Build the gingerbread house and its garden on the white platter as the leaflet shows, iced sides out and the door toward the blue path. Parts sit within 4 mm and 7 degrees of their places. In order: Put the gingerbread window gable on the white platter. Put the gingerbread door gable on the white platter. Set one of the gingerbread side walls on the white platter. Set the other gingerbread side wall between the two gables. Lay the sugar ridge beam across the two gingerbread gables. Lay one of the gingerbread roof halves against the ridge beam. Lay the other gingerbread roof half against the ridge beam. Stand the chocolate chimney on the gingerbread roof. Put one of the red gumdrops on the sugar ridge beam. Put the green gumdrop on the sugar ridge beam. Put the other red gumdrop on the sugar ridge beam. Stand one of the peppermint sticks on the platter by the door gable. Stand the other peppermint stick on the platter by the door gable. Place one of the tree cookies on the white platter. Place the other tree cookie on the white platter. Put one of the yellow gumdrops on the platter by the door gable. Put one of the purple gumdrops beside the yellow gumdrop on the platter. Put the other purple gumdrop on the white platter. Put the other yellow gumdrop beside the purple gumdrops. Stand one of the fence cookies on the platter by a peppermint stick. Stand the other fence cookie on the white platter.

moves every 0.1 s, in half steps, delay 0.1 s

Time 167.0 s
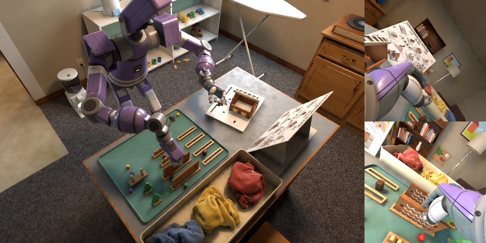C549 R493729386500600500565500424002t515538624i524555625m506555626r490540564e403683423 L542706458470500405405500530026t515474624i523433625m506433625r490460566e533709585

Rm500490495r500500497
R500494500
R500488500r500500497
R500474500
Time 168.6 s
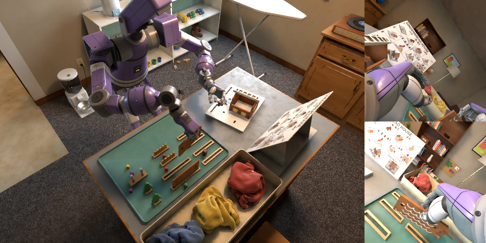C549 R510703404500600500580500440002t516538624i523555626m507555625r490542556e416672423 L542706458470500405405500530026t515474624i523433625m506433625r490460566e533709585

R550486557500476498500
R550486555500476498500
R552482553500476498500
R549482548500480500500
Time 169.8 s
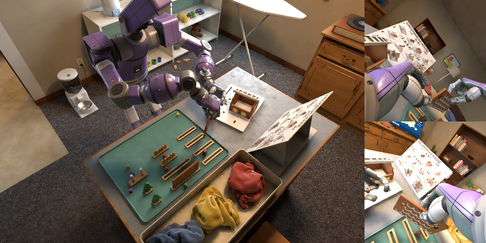C549 R531697426501600500595500470002t516538624i523555626m507555625r490542556e435667430 L542706458470500405405500530026t515474624i523433625m506433625r490460566e533709585

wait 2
L501500496500500502500
L498500489
L495500481502502502500
L494500473501504504500
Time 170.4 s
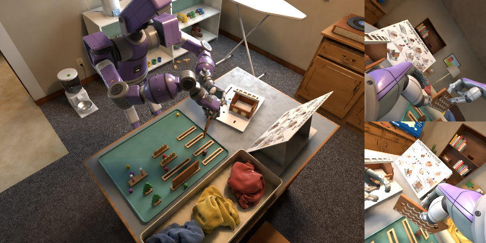C549 R531697426501600500595499470002t516538624i523555626m507555625r490542556e435667429 L541706457469500405405500531026t515474624i523433625m506433625r490460566e534709584

L495498469501504504500
L493496468501502504500e515494468
L493496468502502502500t501495499i500502499m500502499r500500499
L493498470502502502500t500498500i500502500m500502500r500500499
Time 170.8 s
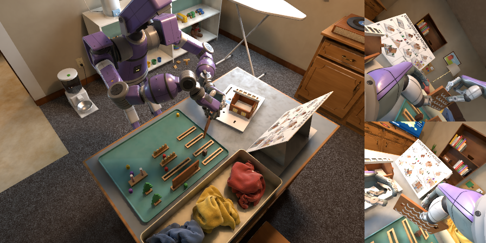C549 R531696426501600500595499470002t516538624i523555626m507555625r490542556e435667429 L540706450467500406406496533026t515473624i523433625m506433625r490460566e536709578

L492500474t501496499m500502500
L493500481t500500501i500500501r500500501
L494500487t500498500r500500501
L497498491t500494499i500503499m500503499r500500499e506496491
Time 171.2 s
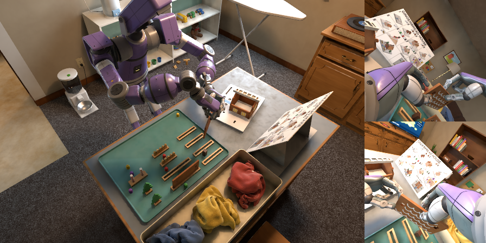C549 R531697426501600500595500470002t516538624i523555626m507555625r490542556e435667429 L538706445466500406406495534021t515470624i523435626m506435625r490460566e537710572

Lt500501500i500501500m500501500r499500500
Lr499500500
L500500500m500499501r500500501
hold
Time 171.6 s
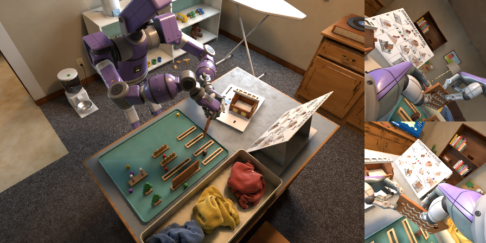C549 R531697426501600500595500470002t516538624i523555626m507555625r490542556e435667429 L538705445467500406406495533019t515470624i523436626m506436625r489460566e538709571

hold
Rt501516494i499492497m498489495r500501500
L498500498t500497500i500504500m500503500
Lt500495500i500506500m500506500
L498500500t500495500i500506500
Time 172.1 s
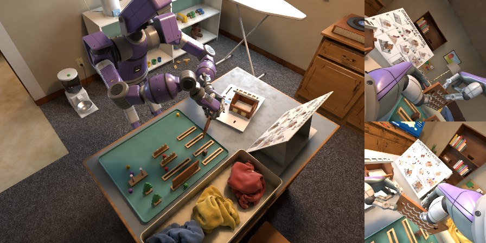C549 R531697426501600500595499470002t516538624i524555625m506554625r490543556e435667429 L538705444467500406406495533018t515470624i523437626m506437626r490460566e538709571

Lt500495500i500506500m500506500
Rm499491495 Lt500496500i500506500m500506500
Lt500496500i500506500m500506500
Lt500495500i500506499m500506499
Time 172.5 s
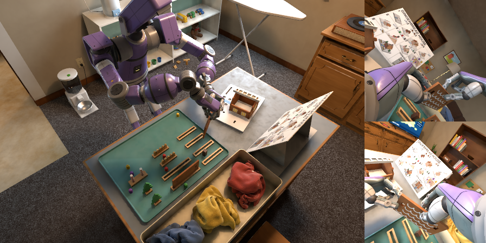C549 R531697426501600500595500470002t515538624i524555625m506554625r490543556e435667429 L538705444467500406406495533005t515465625i524444626m506444626r490460566e538709571

Lt501489496i499506497m500505497r500500499
Lt502477490i497510495m499509494r500500497
Lt504468484i496514493m498513492
Lt504470485r500500497
